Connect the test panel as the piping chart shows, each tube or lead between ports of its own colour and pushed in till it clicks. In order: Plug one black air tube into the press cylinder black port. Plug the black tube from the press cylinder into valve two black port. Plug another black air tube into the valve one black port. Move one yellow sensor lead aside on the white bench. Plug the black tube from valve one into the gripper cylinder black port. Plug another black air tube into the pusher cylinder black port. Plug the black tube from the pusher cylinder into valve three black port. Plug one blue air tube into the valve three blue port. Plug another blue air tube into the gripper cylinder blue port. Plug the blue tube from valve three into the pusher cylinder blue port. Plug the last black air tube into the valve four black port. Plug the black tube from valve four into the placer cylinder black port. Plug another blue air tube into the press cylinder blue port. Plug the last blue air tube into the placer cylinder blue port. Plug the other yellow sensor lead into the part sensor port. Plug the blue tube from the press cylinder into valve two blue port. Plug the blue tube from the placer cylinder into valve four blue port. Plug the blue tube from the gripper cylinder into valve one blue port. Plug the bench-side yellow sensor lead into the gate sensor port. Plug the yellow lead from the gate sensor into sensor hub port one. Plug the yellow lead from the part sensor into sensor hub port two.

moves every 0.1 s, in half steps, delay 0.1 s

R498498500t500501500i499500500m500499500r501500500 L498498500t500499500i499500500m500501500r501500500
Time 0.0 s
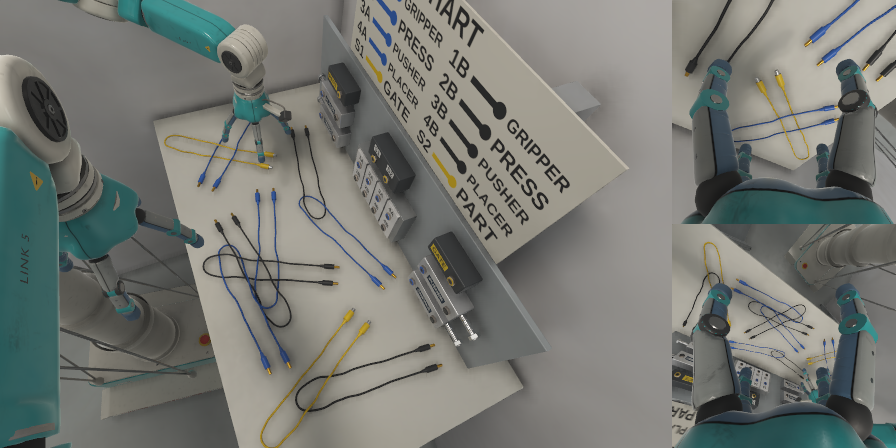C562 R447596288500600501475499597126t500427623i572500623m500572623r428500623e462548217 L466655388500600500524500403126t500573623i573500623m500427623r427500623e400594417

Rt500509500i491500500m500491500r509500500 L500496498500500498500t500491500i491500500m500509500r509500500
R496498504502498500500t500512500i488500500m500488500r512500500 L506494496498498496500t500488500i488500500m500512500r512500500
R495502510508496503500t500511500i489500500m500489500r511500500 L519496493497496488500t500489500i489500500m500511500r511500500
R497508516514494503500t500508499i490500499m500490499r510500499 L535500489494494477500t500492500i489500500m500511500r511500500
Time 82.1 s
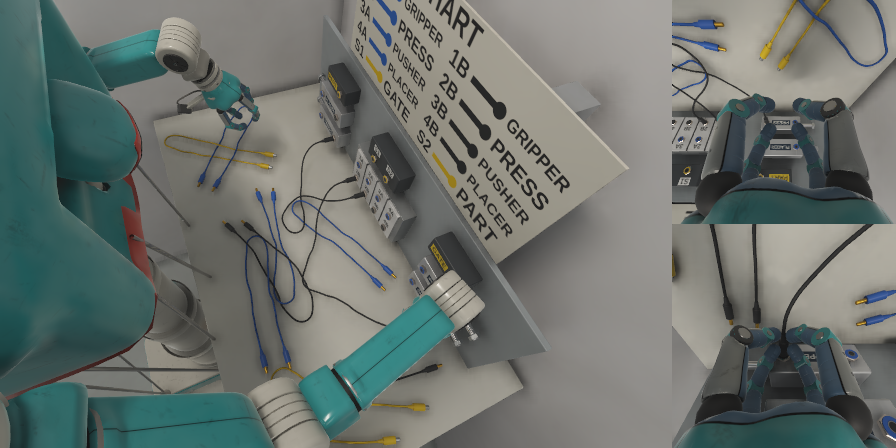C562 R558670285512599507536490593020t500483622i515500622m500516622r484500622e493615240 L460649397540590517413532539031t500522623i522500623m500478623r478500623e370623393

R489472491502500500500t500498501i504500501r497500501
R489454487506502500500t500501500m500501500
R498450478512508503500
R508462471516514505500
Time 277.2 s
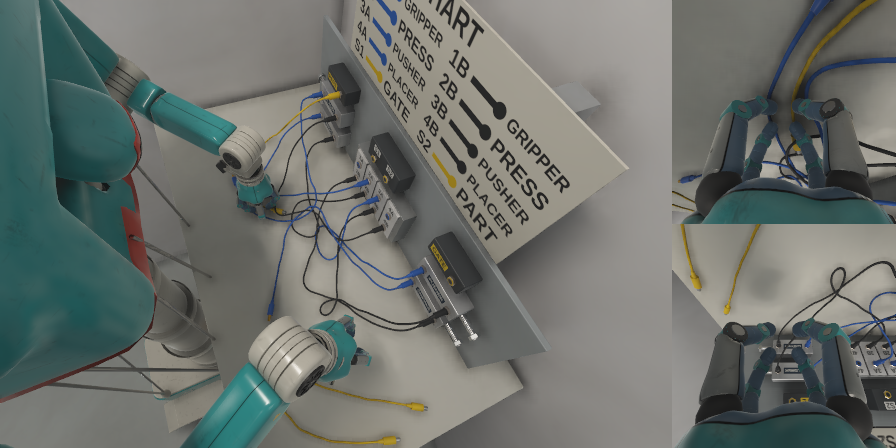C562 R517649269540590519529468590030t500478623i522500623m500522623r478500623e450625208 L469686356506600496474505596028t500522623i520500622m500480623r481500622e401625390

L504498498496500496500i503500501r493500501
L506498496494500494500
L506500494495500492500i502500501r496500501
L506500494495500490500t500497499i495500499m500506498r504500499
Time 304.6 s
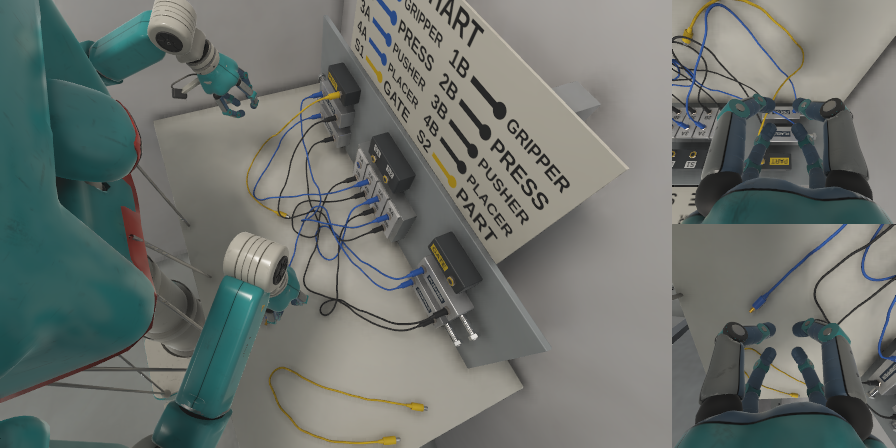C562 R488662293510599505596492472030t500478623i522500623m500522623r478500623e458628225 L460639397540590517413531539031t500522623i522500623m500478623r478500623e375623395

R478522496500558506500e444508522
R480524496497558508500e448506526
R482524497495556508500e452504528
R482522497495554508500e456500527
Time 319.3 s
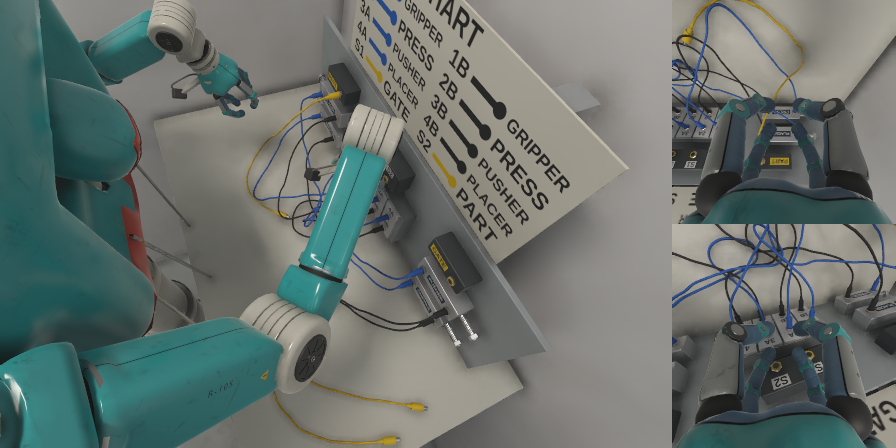C562 R522634347503593536547467582032t500477623i523500623m500523623r477500623e493609265 L460639397540590517413531539031t500522623i522500623m500478623r478500623e375623395

R500498498
hold
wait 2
Re489506507
Re483510511
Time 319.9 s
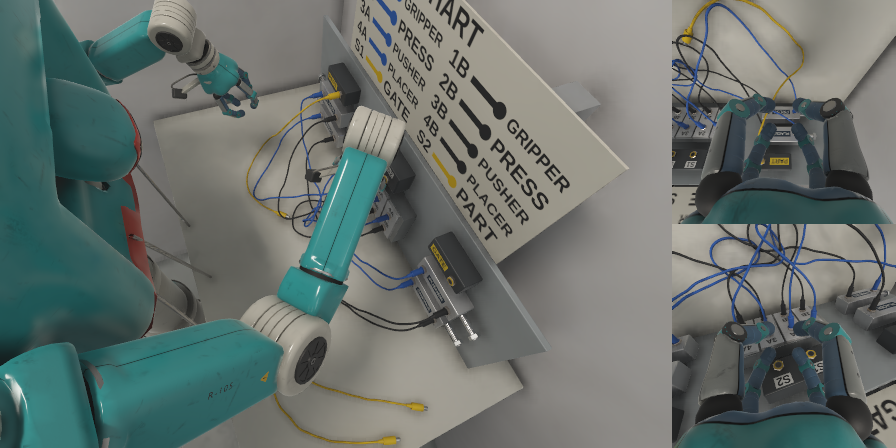C562 R522634346504593536547467582032t500477623i523500623m500523623r477500623e493609264 L460639397540590517413531539031t500522623i522500623m500478623r478500623e375623395

hold
R498496500
hold
hold
hold
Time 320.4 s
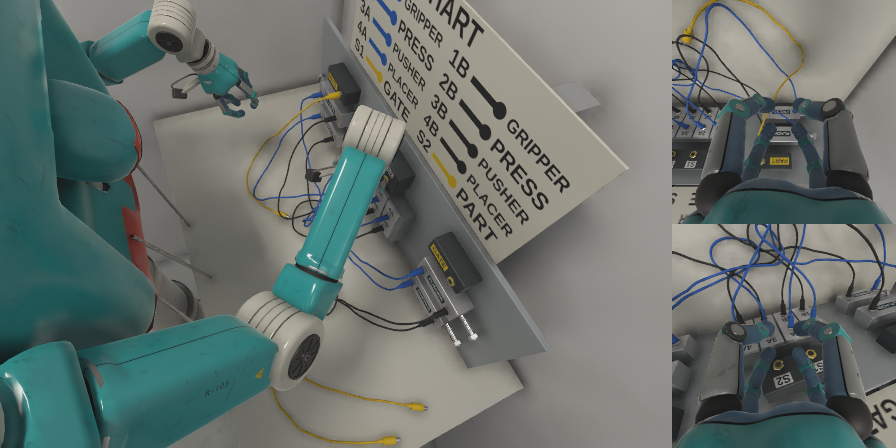C562 R522634346504593536547467582032t500477623i523500623m500523623r477500623e491610266 L461639397540590517413531539031t500522623i522500623m500478623r478500623e375623395

R501496492
R506494478502500500500
R514492453506500504500
R522488429511498511500
R529488410519498514500
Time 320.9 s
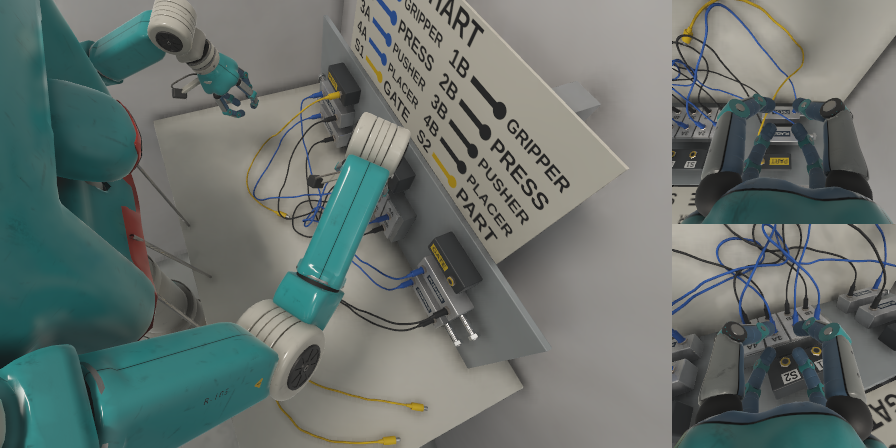C562 R523633342503593537547466581032t500477623i523500623m500523623r477500623e491612262 L460639397540590517413531539031t500522623i522500623m500478623r478500623e375623395

R532488396523502514500
R533490392525506512500
R533492392523508508500e472524420
R535498390520512500500e464522423
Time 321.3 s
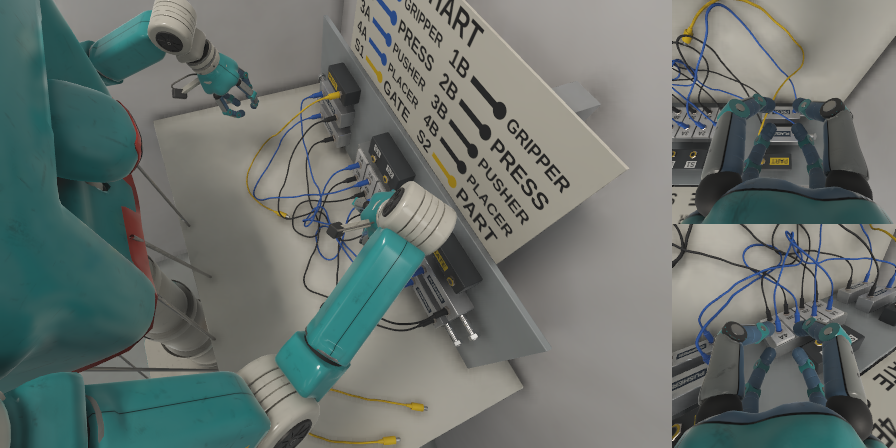C562 R530631321495585552552458574032t500477623i523500623m500523623r477500623e489617244 L461639397540590517413531539031t500522623i522500623m500478623r478500623e375623395

R535502392517514491500
R534506394511518485500
R534510398508520479500
R534516402504522476500
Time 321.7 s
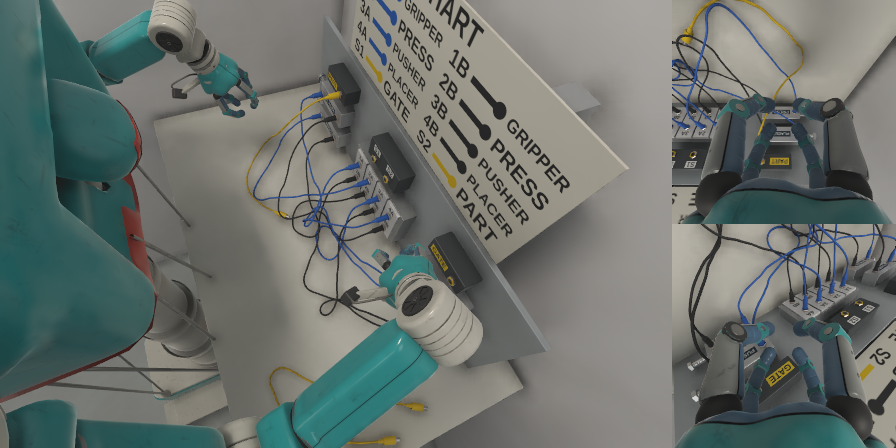C562 R538632297505578562557446562032t500477623i523500623m500523623r477500623e481621228 L460639397540590517413531539031t500522623i522500623m500478623r478500623e375623395

R531522406498524476500e444510449
R531528408492524475500e447508460
R533536412486524479500e454506466
R533546416479524486500
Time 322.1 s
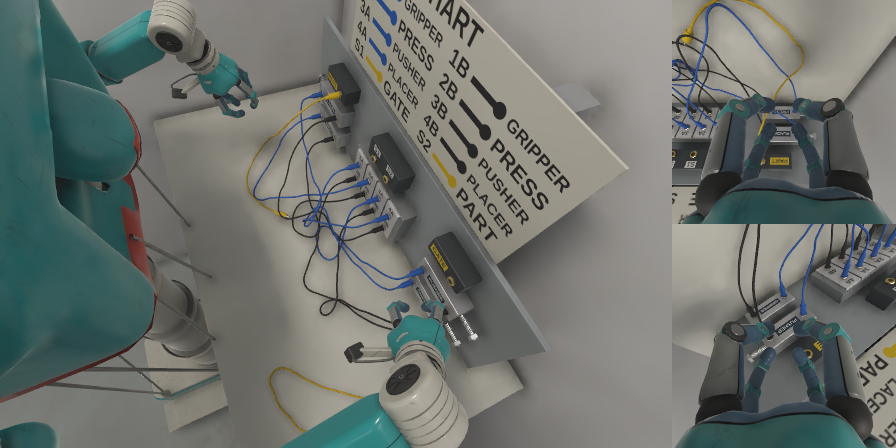C562 R546637277530576558556437553032t500477623i523500623m500523623r477500623e469623216 L460639397540590517413531539031t500522623i522500623m500478623r478500623e375623395

R530552422474522494500
R528558430469520506500
R525562442467518517500
R522564454466514525500
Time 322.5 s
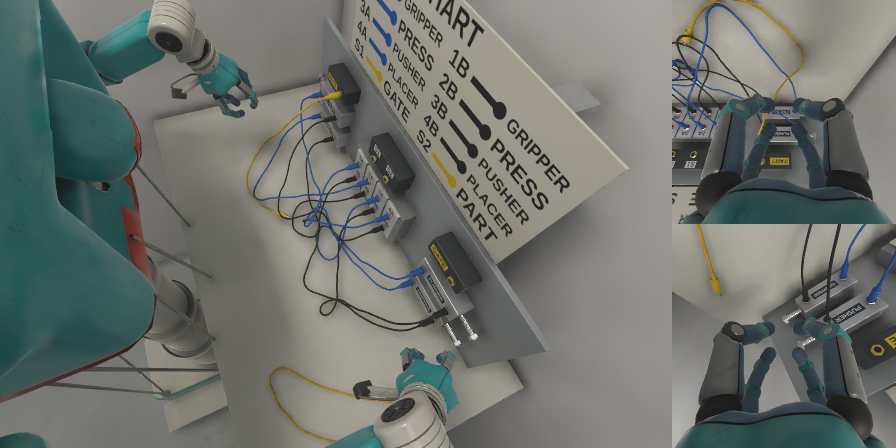C562 R553648259541583538562444555032t500477623i523500623m500523623r477500623e466623211 L460639397540590517413531539031t500522623i522500623m500478623r478500623e375623395

R517564461465512533500
R512562471467508538500
R510558479469506538500
R505548484476504528500
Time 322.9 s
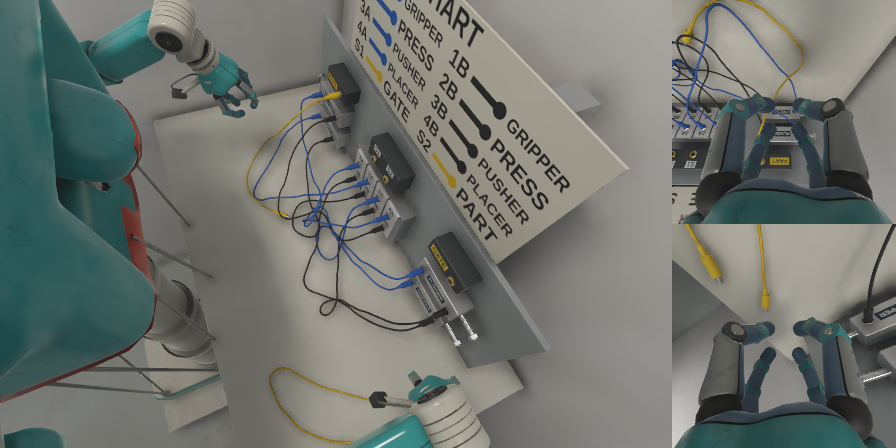C562 R556663250522597513576475559032t500477623i523500623m500523623r477500623e478619214 L460639397540590517413531539031t500522623i522500623m500478623r478500623e375623395

R503534492484502519500
R500520496493500510500
R500506500
R498500500
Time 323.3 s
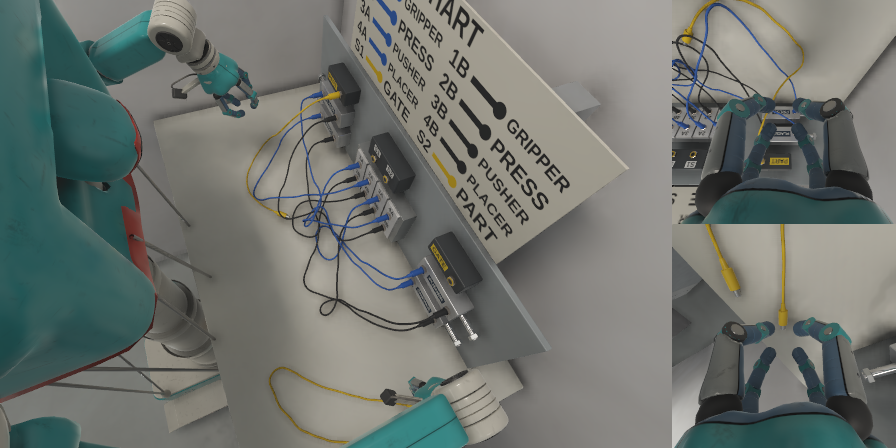C562 R557672248506600500580495560032t500477623i523500623m500523623r477500623e487616219 L460639397540590517413531539031t500522623i522500623m500478623r478500623e375623395

hold
hold
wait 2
R494512500500500496500
R488526501499502490500
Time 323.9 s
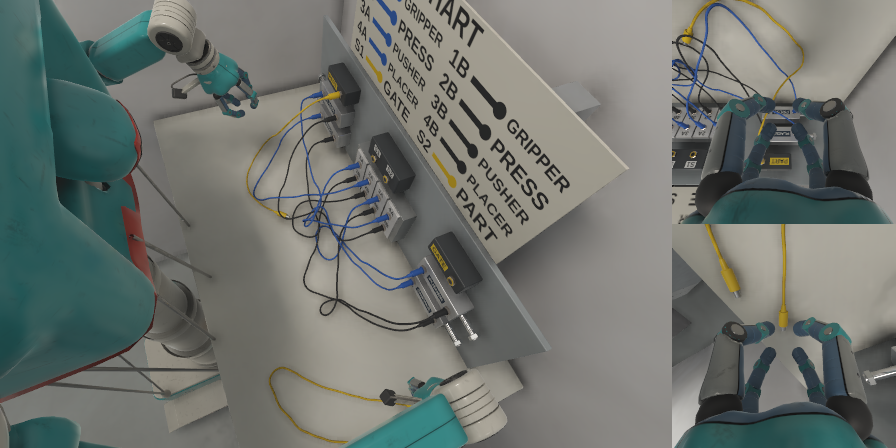C562 R557672248506600500580495560032t500477623i523500623m500523623r477500623e487616219 L460639397540590517413531539031t500522623i522500623m500478623r478500623e375623395

R484538501499502488500
R486542501499502486500
R488542501499500490500
R492534501498500494500
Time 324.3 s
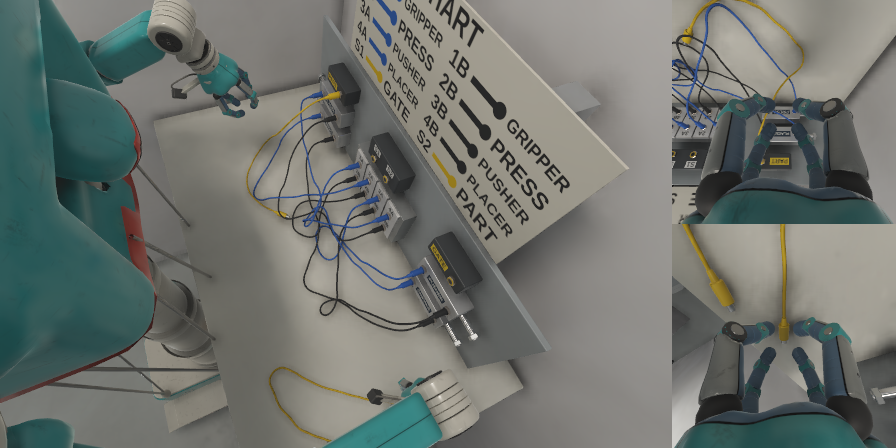C562 R554680248514599499580489559032t500477623i523500623m500523623r477500623e481619219 L460639397540590517413531539031t500522623i522500623m500478623r478500623e375623395

R498522500
R500512500
R500502500
hold
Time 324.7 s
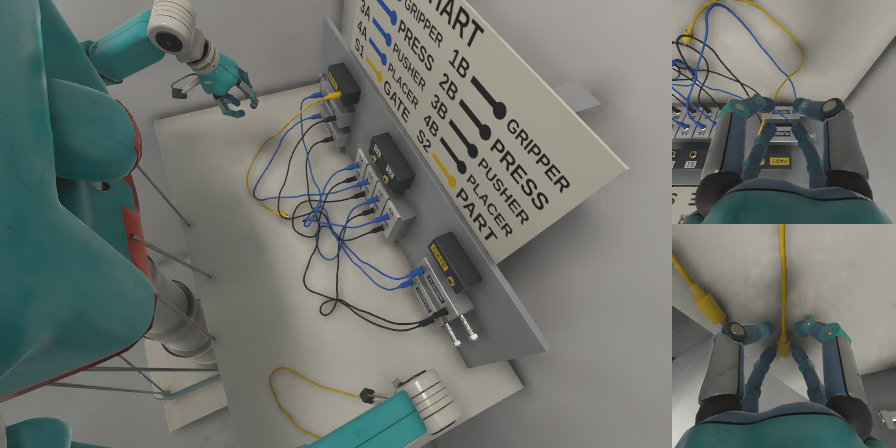C562 R554686248517599498580487559032t500477623i522500623m500523623r477500623e479620220 L460639397540590517413531539031t500522623i522500623m500478623r478500623e375623395

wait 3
Rt500504501i496500501m500494500r506500500
hold
Rt500505500i495500500m500494500r506500500
Rt500506500i494500500m500494500r506500500
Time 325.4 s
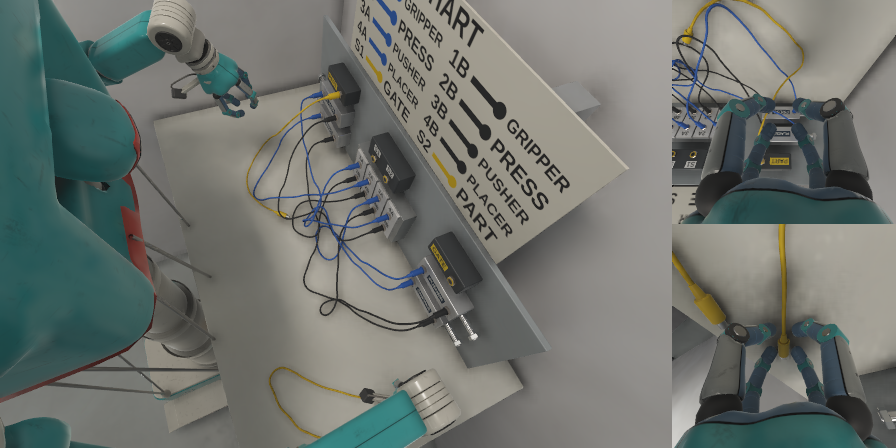C562 R553685248517599498580487559026t500480623i520500623m500520624r481500624e479620220 L460639397540590517413531539031t500522623i522500623m500478623r478500623e375623395

Rt500506500i494500500m500494500r506500500
Rt500505500i495500500m500499499r501500499
Rt500505500i494500500
Rt500505500i494500500r500500499
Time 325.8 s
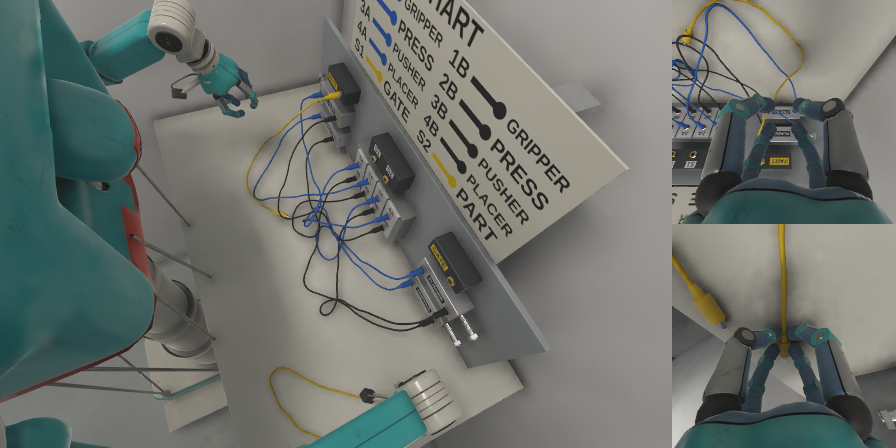C562 R554686248517599499580487559016t500487623i514500623m500516624r484500624e479620220 L460639397540590517413531539031t500522623i522500623m500478623r478500623e375623395

R498498500t500501499i499500499m500497499r502500499
Rt500507496i489500494m500487495r513500495
Rt500514491i480500487m500478489r522500489
Rt500518489i475500483m500474484r526500484
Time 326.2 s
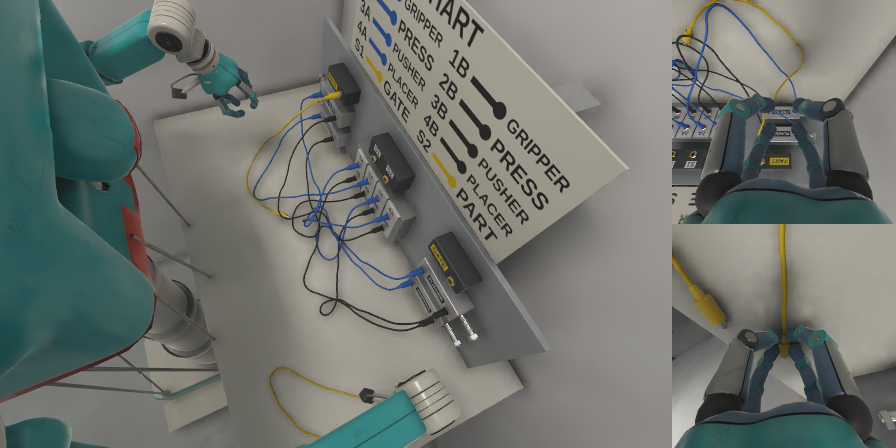C562 R553686248517599499580487559013t500489623i512500623m500515623r485500623e479620220 L460639397540590517413531539031t500522623i522500623m500478623r478500623e375623395

Rm500475485
Ri477500484
hold
hold
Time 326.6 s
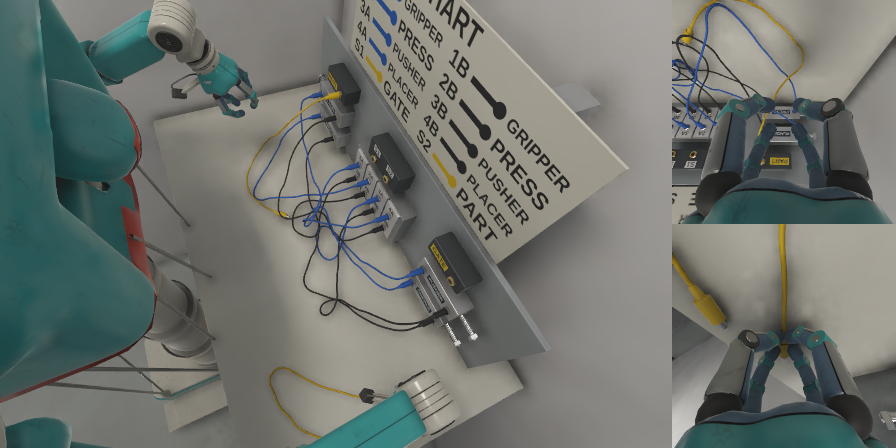C562 R553686248517599499580487559010t500491622i510500622m500514623r486500623e479620220 L460639397540590517413531539031t500522623i522500623m500478623r478500623e375623395

hold
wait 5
R500492500
R498482500502500498500
R498456504506500496500
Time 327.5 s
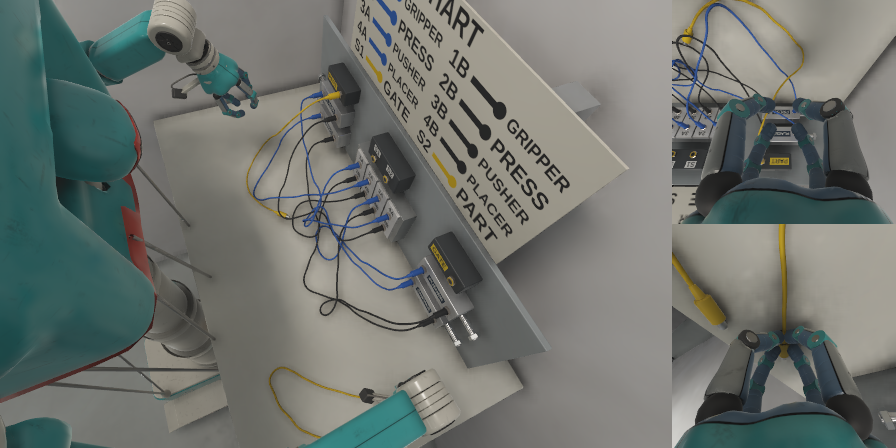C562 R553685248517599499580487559010t500491622i510500622m500514623r486500623e479620220 L460639397540590517413531539031t500522623i522500623m500478623r478500623e375623395

R495428510513498493500
R493408515519498489500e476504478
R490398521521498488500e475504482
R490396527525496488500e483502487
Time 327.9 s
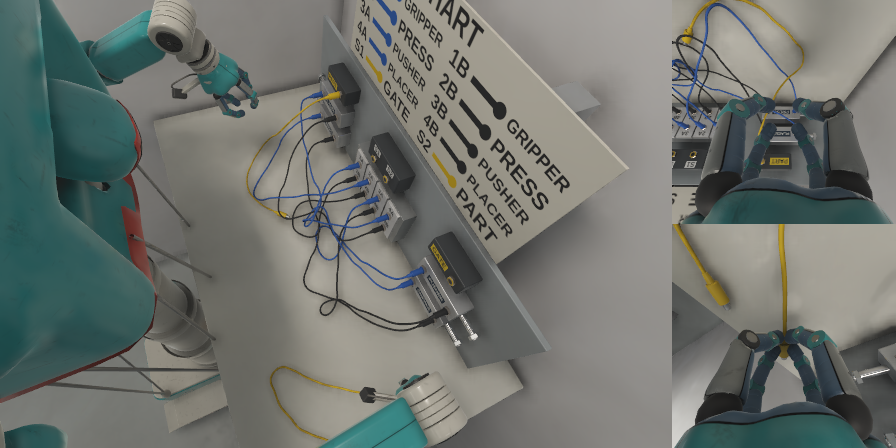C562 R553672250522597507578478558010t500491622i510500622m500514623r486500623e475621216 L460639397540590517413531539031t500522623i522500623m500478623r478500623e375623395

R491400533527494490500
R491404541527490490500
R488408547527484490500
R488418555525478490500
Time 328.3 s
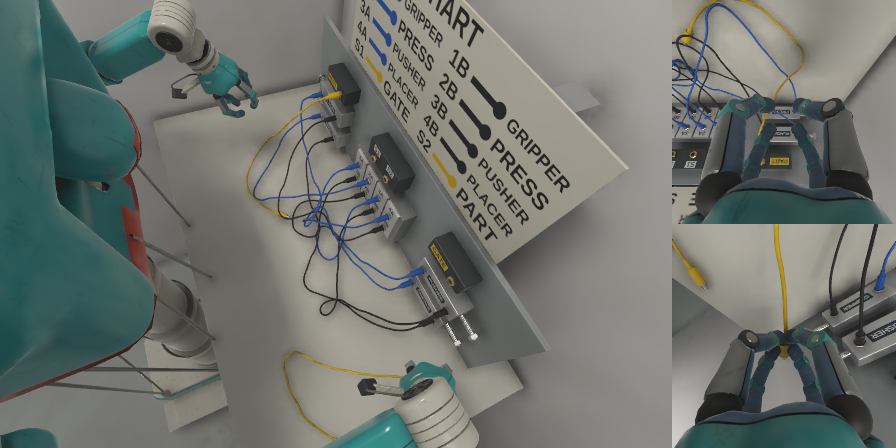C562 R551650258529592526573461556009t500492622i509500622m500514623r486500623e473621213 L460639397540590517413531539031t500522623i522500623m500478623r478500623e375623395

R487428563521474494500
R486440571514466497500
R486456575510460503500
R488474573501458508500
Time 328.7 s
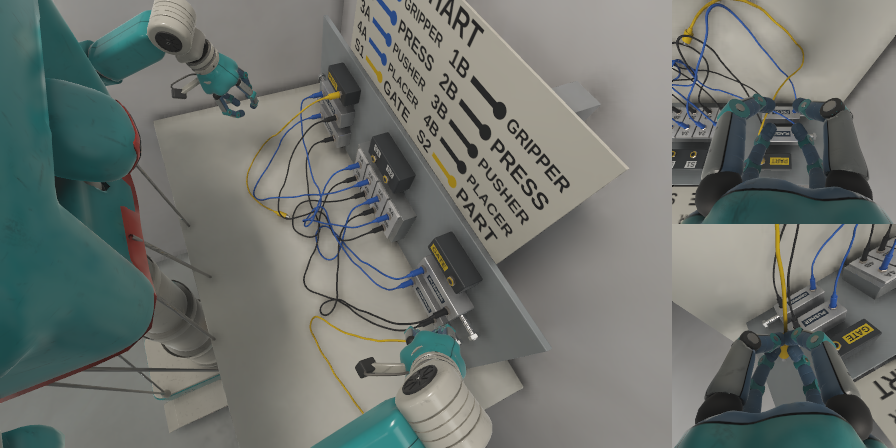C562 R548634272527585545559448562007t500494621i507500621m500514623r486500623e477620216 L460639397540590517413531539031t500522623i522500623m500478623r478500623e375623395

R489490565495458514500
R494500548493468513500
R498504528493480510500
R499504514496490506500
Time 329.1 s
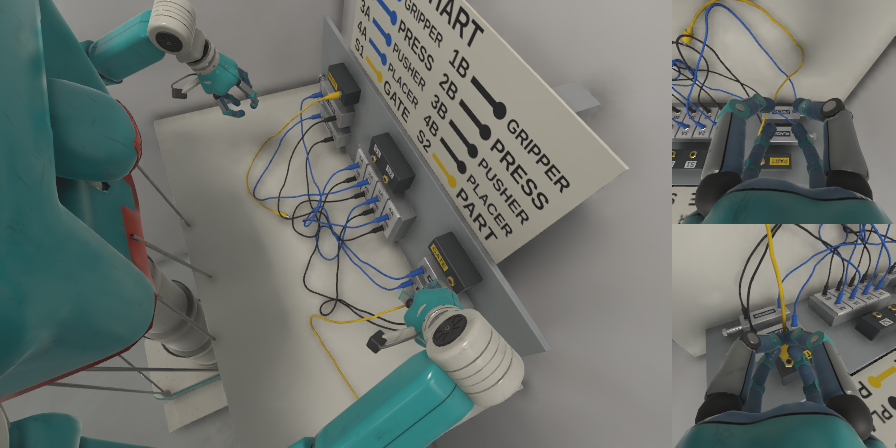C562 R546632286506587549543453578007t500494621i508500621m500514623r486500623e488616222 L461639397540590517413531539031t500522623i522500623m500478623r478500623e375623395

R502500504
hold
R500498500
hold
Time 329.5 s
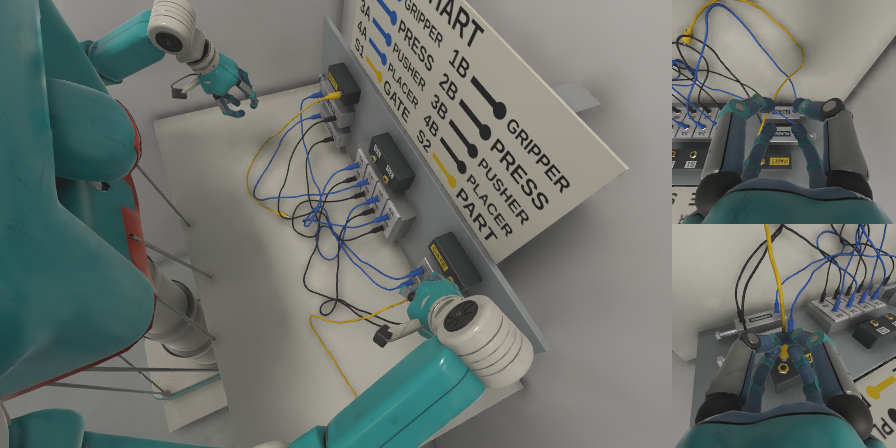C562 R546632287501588547540456580007t500494621i508500622m500514623r486500623e491614224 L460639397540590517413531539031t500522623i522500623m500478623r478500623e375623395

hold
hold
R512496505498500506500
R523496510495500510500
R531496512495498510500
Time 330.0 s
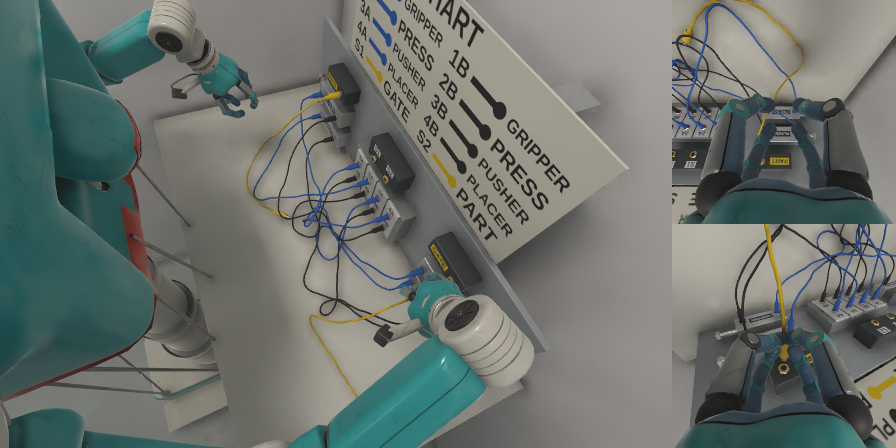C562 R547633288500588547541457581007t500494621i508500622m500514623r486500623e492614225 L460639397540590517413531539031t500522623i522500623m500478623r478500623e375623395

R529498512495498508500
R523500512
R515502509
R510500507
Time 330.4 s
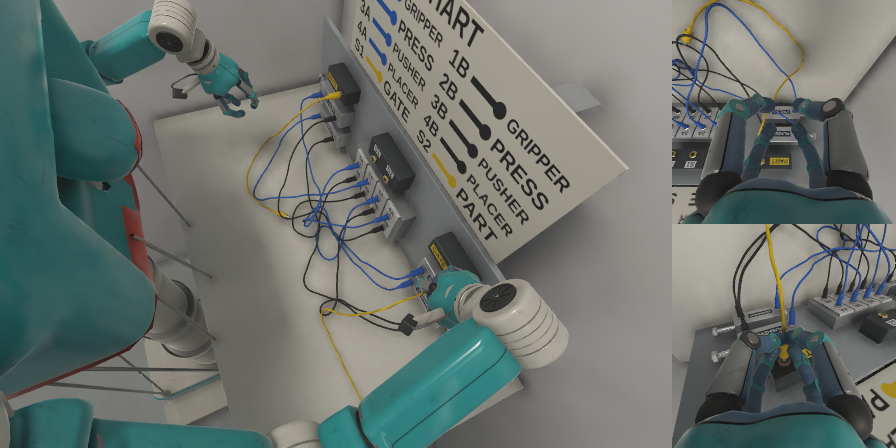C562 R552633290495589544542462582007t500494621i508500622m500514623r486500623e499609229 L461639397540590517413531539031t500522623i522500623m500478623r478500623e375623395

R508498503
R506498502
hold
hold
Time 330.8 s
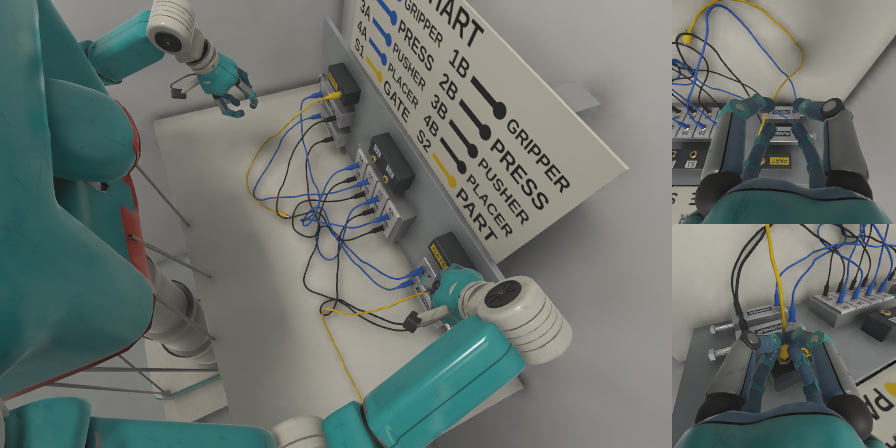C562 R554633291494590544542462582007t500494621i508500622m500514623r486500623e500609230 L460639397540590517413531539031t500522623i522500623m500478623r478500623e375623395

R508496503
R512496505
R516496505
R518496505
R519496508
